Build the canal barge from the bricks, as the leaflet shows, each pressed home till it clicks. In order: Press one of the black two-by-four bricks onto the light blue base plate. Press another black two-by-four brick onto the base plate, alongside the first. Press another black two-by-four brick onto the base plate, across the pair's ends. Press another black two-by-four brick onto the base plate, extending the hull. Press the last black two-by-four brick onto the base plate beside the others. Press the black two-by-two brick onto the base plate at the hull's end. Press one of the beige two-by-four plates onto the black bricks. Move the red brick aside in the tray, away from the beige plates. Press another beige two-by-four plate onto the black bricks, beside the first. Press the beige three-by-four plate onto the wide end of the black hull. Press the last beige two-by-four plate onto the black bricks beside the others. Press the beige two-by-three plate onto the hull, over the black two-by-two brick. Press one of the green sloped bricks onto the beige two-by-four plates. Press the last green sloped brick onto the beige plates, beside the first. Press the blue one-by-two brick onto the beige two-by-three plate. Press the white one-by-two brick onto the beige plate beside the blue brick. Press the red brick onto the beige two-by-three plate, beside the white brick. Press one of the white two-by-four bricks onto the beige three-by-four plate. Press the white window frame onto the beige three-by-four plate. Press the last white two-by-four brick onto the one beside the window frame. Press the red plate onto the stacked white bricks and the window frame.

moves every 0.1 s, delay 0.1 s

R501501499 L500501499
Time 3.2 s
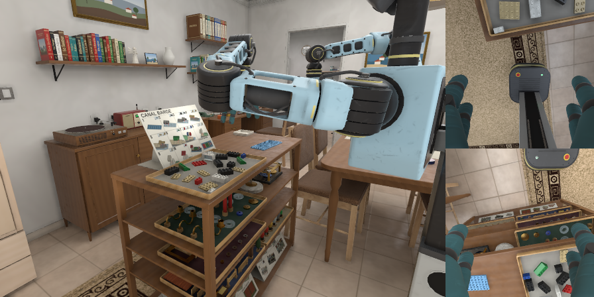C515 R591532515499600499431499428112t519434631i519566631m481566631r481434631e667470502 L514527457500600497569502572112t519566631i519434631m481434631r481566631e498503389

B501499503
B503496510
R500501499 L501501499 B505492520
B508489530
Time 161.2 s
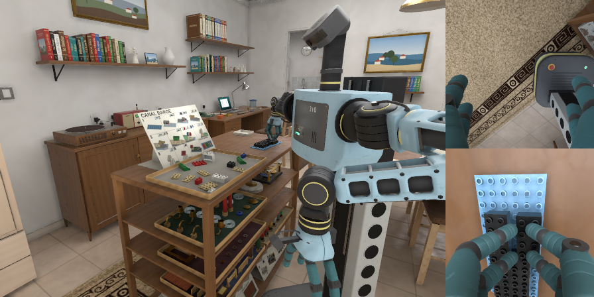C515 R575590637490599509575513435008t518490631i519514633m481515632r481490631e605557561 L546601359503600498480502598112t519566631i519434631m481434631r481566631e609527331

Ri500497499m500497500
Rm500497500
R499502498m500498500
Ri500499500
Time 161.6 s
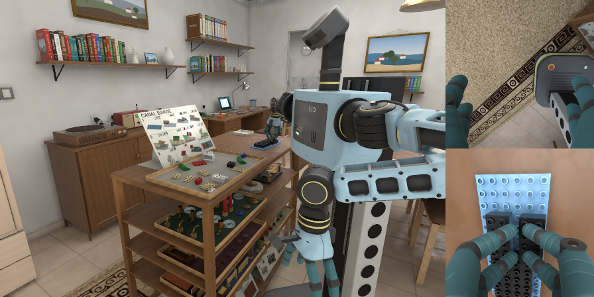C515 R575591638490599509575513435004t518490631i519510631m481510632r481490631e605557561 L546601359503600498480502598112t519566631i519434631m481434631r481566631e609527331

hold
Rm500500499
hold
Ri500501500m500501499
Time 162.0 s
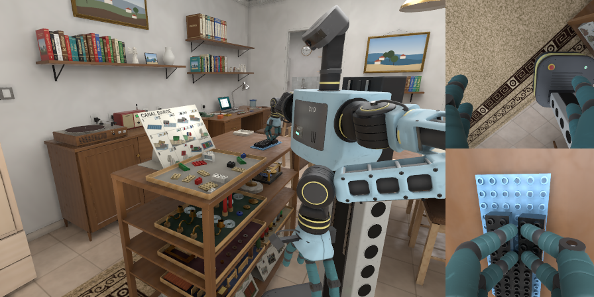C515 R575591638490599509575514435003t518490631i519509631m481509631r481490631e605557561 L546601359503600498480502598112t519566631i519434631m481434631r481566631e609527331

hold
Ri500502500
R499498498
R499496498i500502501
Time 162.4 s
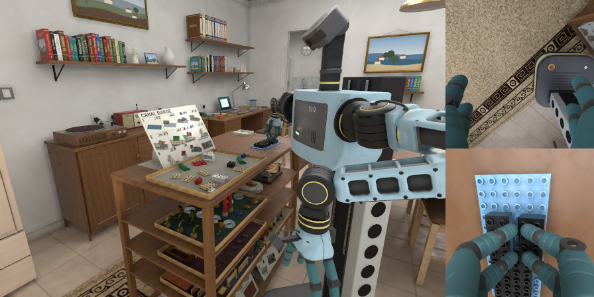C515 R575591638490599509575514435003t518490631i519509630m481510631r481490631e605558561 L546601359503600498480502598112t519566631i519434631m481434631r481566631e609527331

R499494498i500502501
R499493498t500494500i500506501m500506501r500494500
R498495498499499499500t500487500i500513500m500513501r500487500
R497497499t500495500i500504500m500505500r500495500
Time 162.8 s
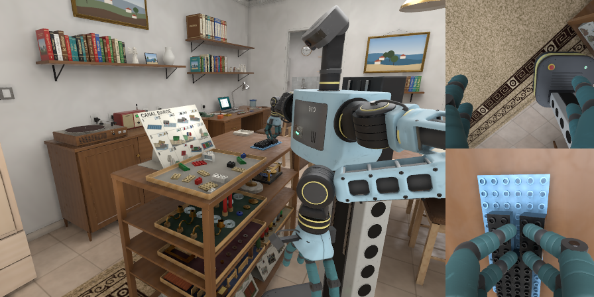C515 R575589638490599509575514435010t518487631i519513631m481513631r481488631e605557561 L546601359503600498480502598112t519566631i519434631m481434631r481566631e610527331

R496499500498500498500t500488500i500513500m500513500r500487500
R495499501497500497500t500496500i500504500m500505500r500495500
R495500502497500496500t500485500i500516500m500516500r500484500
R494500501497500496500t500477500i500524500m500524500r500476500
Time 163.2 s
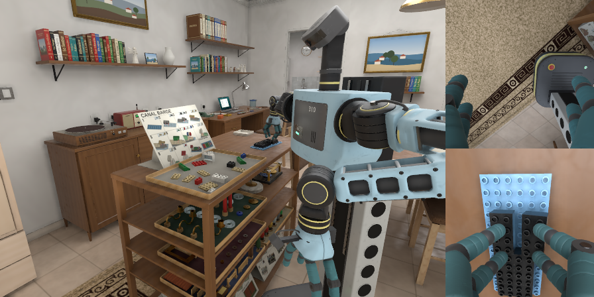C515 R574589638492599507576510435031t518476632i519523632m481524632r481477631e604555563 L546601359503600498480502598112t519566631i519434631m481434631r481566631e610527331

R495500501497500496500t500473499i500528499m500528499r500472499
R496500500498500497500i500521499r500479499
Rm500511499
R498500499t500497500
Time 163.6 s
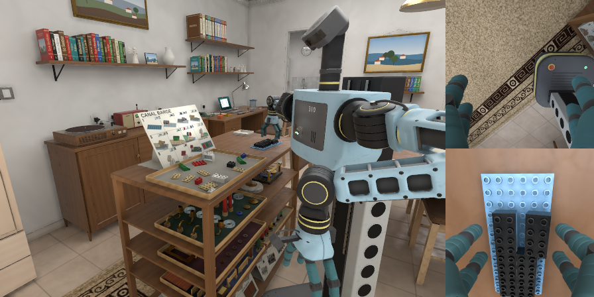C515 R573589639496600503576505435084t518449631i519550631m481550631r481450631e602553565 L546601359503600498480502598112t519566631i519434631m481434631r481566631e610527331

hold
R498500498
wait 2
R499502498499500499500
R499504498
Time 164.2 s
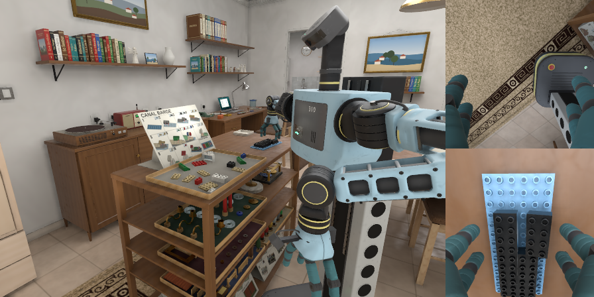C515 R572589639496600503576505435089t518448631i519552631m481552631r481448631e601553566 L546601359503600498480502598112t519566631i519434631m481434631r481566631e610527331

R499507499499500498500
R499510499499500498500
R499512499498500497500
R499512498498500497500i500499500m500499500r500501500
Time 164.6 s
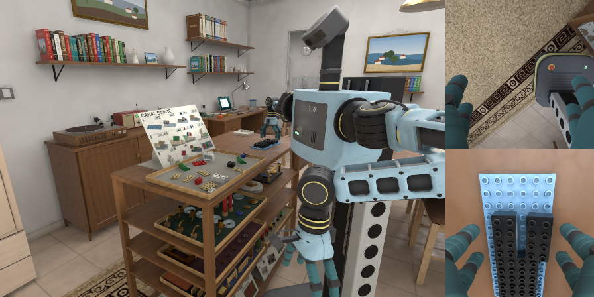C515 R572591639498600502576503435089t518448631i519552631m481552631r481448631e601553566 L546601359503600498480502598112t519566631i519434631m481434631r481566631e610527331

R499511498t500504500i500493501m500493501r500507501
R500509497499500498500t500502500i500498500m500498500r500502500
Rt500505501i500493501m500493501r500508501
Rt501500500i500501500m500502500r500499500
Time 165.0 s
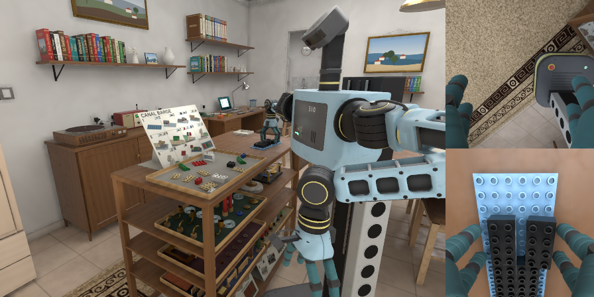C515 R573594639501600500576499435083t518450631i519549631m481548631r481451631e600553567 L546601359503600498480502598112t519566631i519434631m481434631r481566631e610527331

Rt500499500
Ri500501499m500501499r500499499
R499501498t500503500i500494500m500494500r500507500
Rt500502500i500499500m500498500r500501500
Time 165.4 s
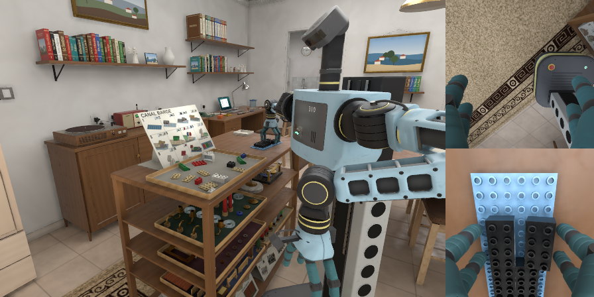C515 R573595639501600500576499435083t519450631i519549631m481549631r481452631e600553567 L546601359503600498480502598112t519566631i519434631m481434631r481566631e610527331

Rt500506500i500492500m500492500r500509500
R499501498t500509500i500487500m500488500r500513500
R498502498t500512500i500481499m500482499r500519499
R498503498t500508500i500485500m500485500r500516500
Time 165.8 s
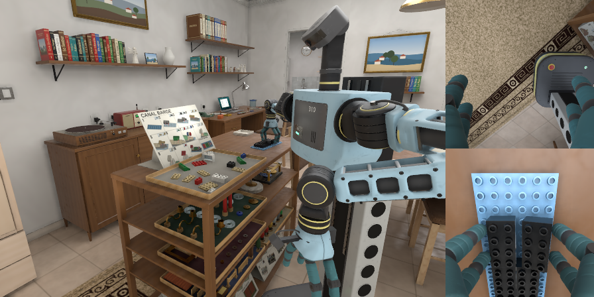C515 R573595639501600500576499435069t519457631i519542631m481542631r481457631e600553567 L546601359503600498480502598112t519566631i519434631m481434631r481566631e610527331

R498504498t500503500i500492500m500492500r500510500
R498505498t500501500i500496500m500496500r500505500
Rt500498500i500498500m500499500r500503500
R498505498t500497500i500500501m500501500r500501500
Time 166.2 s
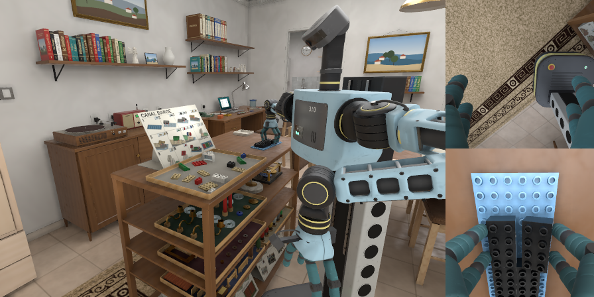C515 R573595639501600500576499435069t519457631i519543631m481543631r481457631e600553567 L546601359503600498480502598112t519566631i519434631m481434631r481566631e609527331

Rt500497500i500501500m500501500r500499500
Rr500501500
Rt500502500i500494500m500494500r500506500
R499501498t500507500i500487500m500488500r500512500
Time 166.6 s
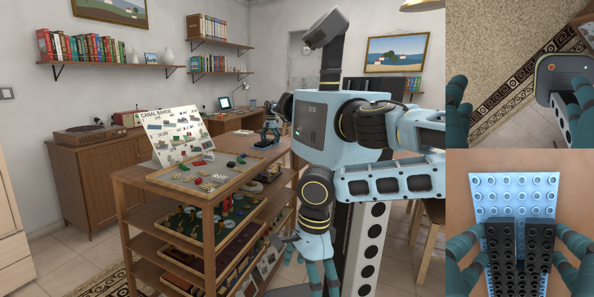C515 R572596639501600500576499435075t519454631i519545631m481545631r481456631e600553567 L546601359503600498480502598112t519566631i519434631m481434631r481566631e609527331

R499500497t500510500i500483500m500484500r500516500
Rt500508500i500485499r500516499
Rr500516499
R499501498i500486499
